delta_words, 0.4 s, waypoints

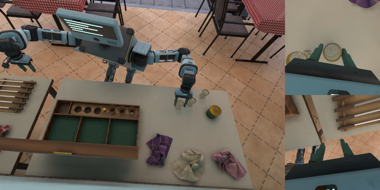R -701 819 641, 0 100 0, -100 0 5, 50. L 328 945 478, -6 91 -42, -99 0 15, 59. Base. Camera 1022, 5 86 50, 100 -6 0

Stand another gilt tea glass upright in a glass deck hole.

R right 0 L right 0 tipaway 0 close 9 B500500500
